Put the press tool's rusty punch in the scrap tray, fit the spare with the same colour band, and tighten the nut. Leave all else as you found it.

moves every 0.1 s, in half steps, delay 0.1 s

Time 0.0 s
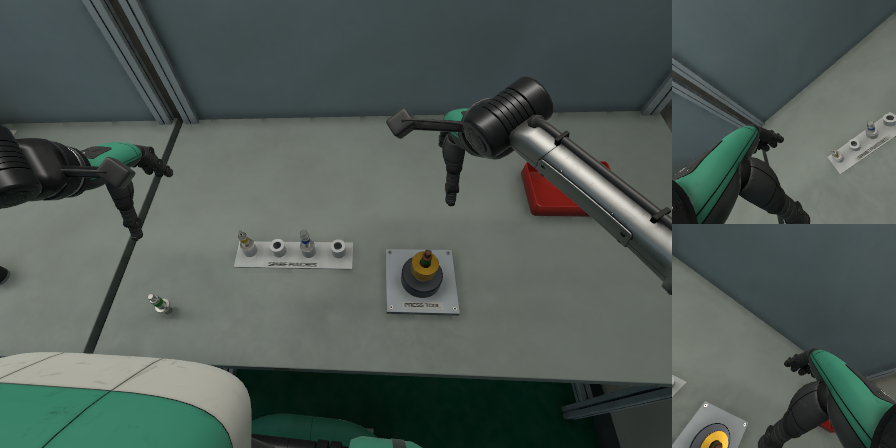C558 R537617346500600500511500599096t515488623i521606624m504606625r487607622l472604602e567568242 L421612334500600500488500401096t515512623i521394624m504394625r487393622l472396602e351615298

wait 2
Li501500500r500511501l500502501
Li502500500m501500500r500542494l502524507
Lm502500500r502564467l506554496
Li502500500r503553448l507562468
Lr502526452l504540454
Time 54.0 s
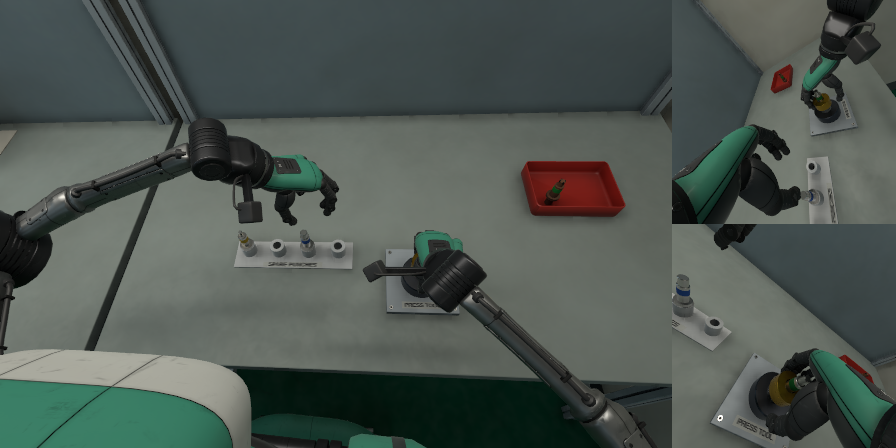C558 R530662323500600501512499599062t515512624i522589625m504590626r487583622l472585609e579623230 L479636341500600500408500462046t515484624i524423625m506422625r490460566l478461559e376605311

R531500505i499488501m500490499r500502500e495326507
R520500528499500499500i499486501m500497500e484360536
R506500546500498500500i499489500m500503501e480410555
R492498548i500496500
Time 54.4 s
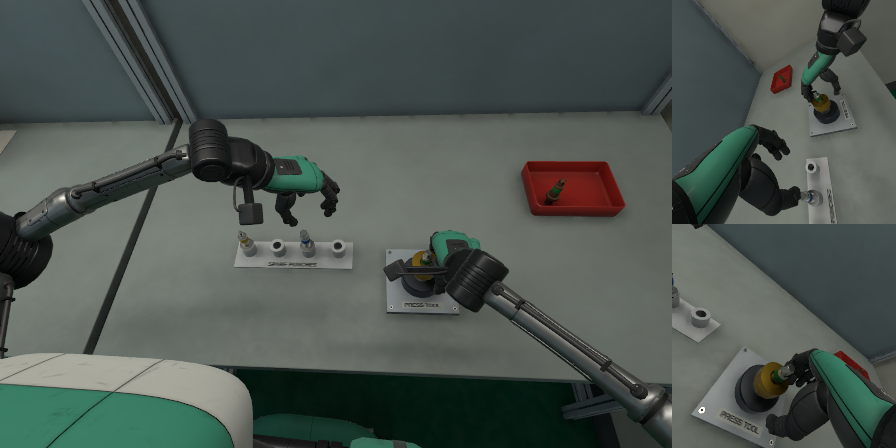C558 R537663324500600500512500599053t515511624i521582626m504578625r487582622l472585609e579593230 L479636340500600500408500462046t515484624i524423625m506422625r490460566l478461559e376605311

R454498536501498501500i500503500m500504500
R422498508501496501500
R427498466501496501500t507507501i500504500
R465498443t507510501
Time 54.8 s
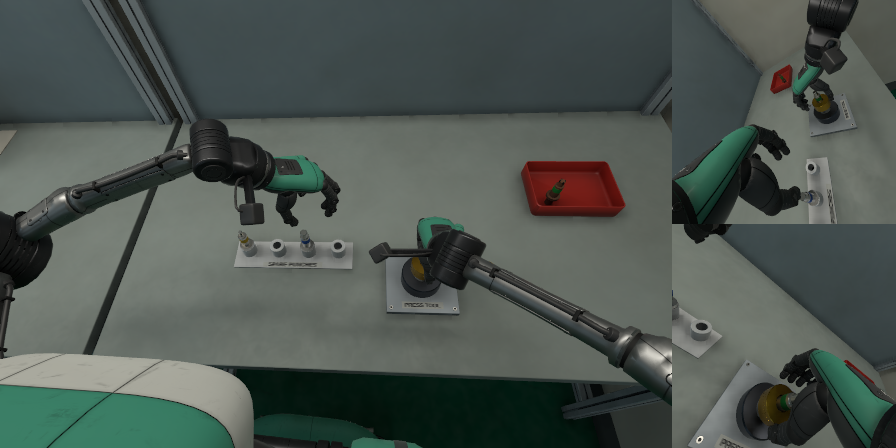C558 R529663330500600499510501600063t510503624i521580626m504582625r487583622l472585609e574582243 L480636340500600500408500462046t515484624i524423625m506422625r490460566l478461559e377605311

R508498452t502503500
R535500477500498500500t500501500
R550502487t499499500m500494500r500491500
R549502489i500499500m500490500r500492500e517570450
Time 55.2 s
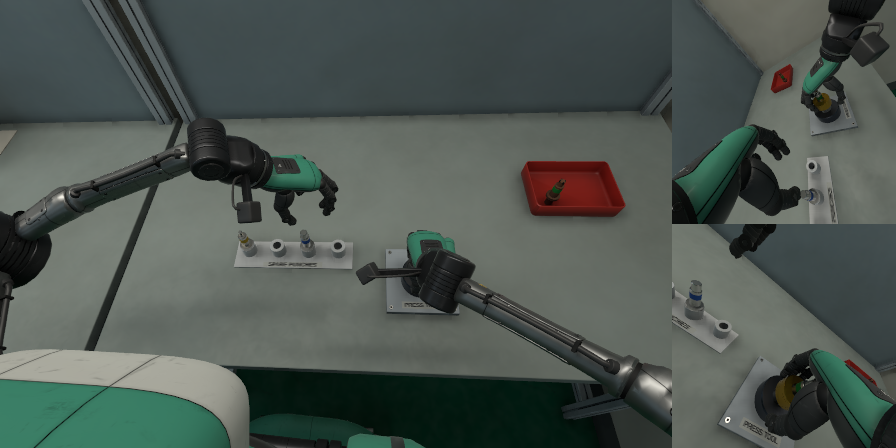C558 R527662323500600501508499600060t516512625i521583626m504590625r487588622l472585609e578589235 L479636341500600500408500461046t515484624i524423625m506422625r490460566l478461559e376605311

R546504491i499493500m500489500r500497500e511568461
R530502513500498500500i499489500m500491499r500501500e511614485
R521500535i499488500m500497499e498666513
R513502548497498500500i500491500m500502500e484668539
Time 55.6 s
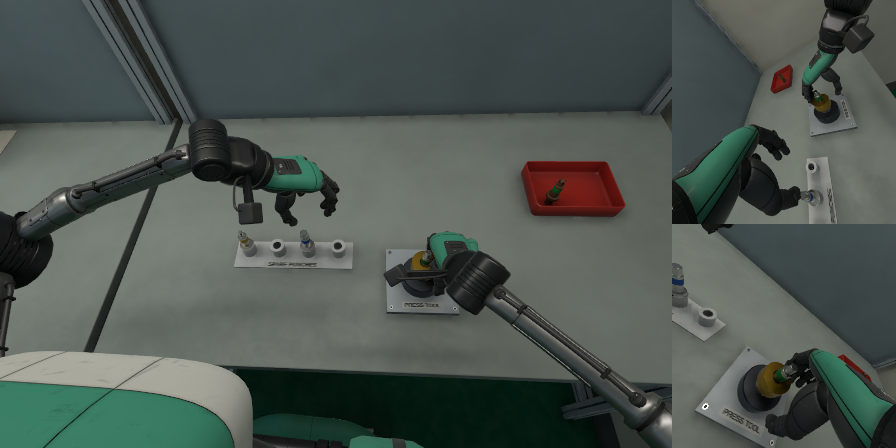C558 R536662323500600501507499600056t515511625i521586625m504580625r487581622l472585609e581605227 L479636340500600500408500462046t515484624i524423625m506422625r490460566l478461559e376605312

R482506543i500499500
R430500527499498499500i500503500m500503500
R413498492501496499500
R432498451503496500500t509509501m500501500
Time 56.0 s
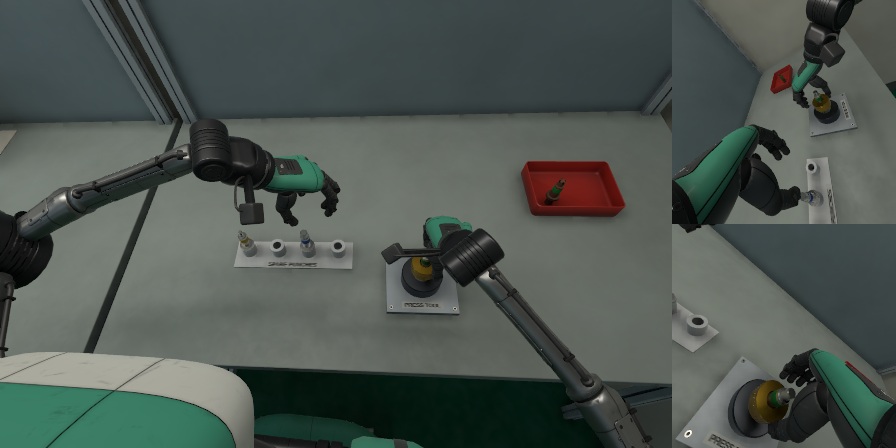C558 R533663331500600499506501600062t507503624i521580625m504582625r487583622l472585609e576633237 L480636340500600500408500462046t515484624i524423625m506422625r490460566l478461559e377605312

R487500440t506509500e527428449
R538500461500498500500t501502500e535378437
R567500486
R569500500499498501500m499492499r500493500e510356467 Le500502500
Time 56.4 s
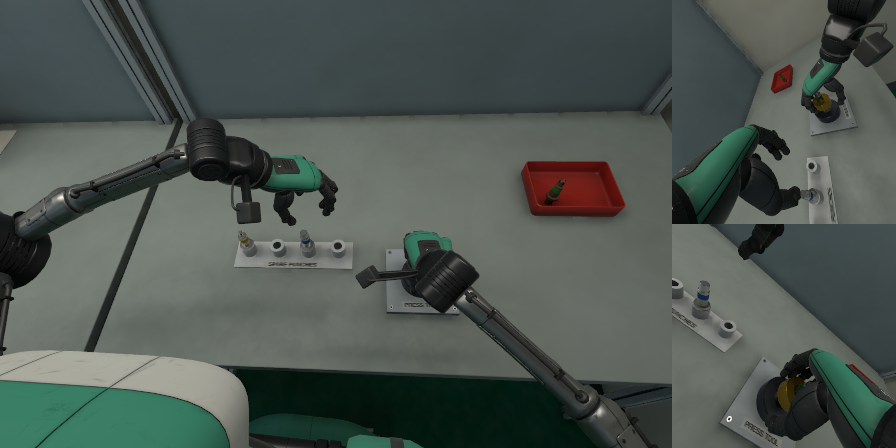C558 R527663323500600501503499600058t516512624i521582625m505590626r487589622l472585609e579623231 L479636341501600500408500461046t515484624i524423625m506422625r490460566l478461559e376605311

R548500524i499493500m499490499r500498500
R525498550i499490500m500496500
R489502550499500501500i500496500m500500501
R437502532499498499500i501500500m500502500
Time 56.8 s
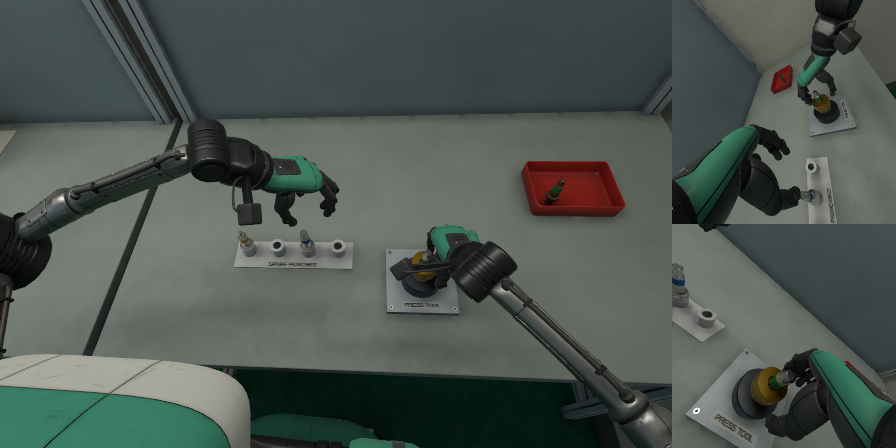C558 R537663327499600500503500600055t515511625i521582625m504581625r487582622l472585609e580617229 L479636340500600500408500462046t515484624i524423625m506422625r490460566l478461559e376605311

R414498493500496497500i500502500
R431496452t508508501
R484498440501498499500t506510500
R536500460t501502500
